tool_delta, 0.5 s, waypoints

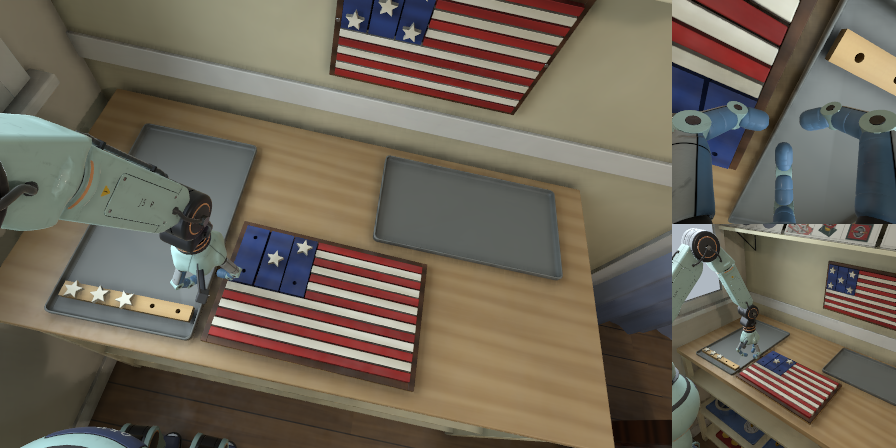R -176 753 276, 0 100 0, -96 0 27, 33, tips 0 -24 133, 21 12 133, -21 12 132. Base. Camera 1647, 9 88 46, 99 -10 0

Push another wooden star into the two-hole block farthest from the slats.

R589629509499500465499t500500500i500500500m500500500 B500500500
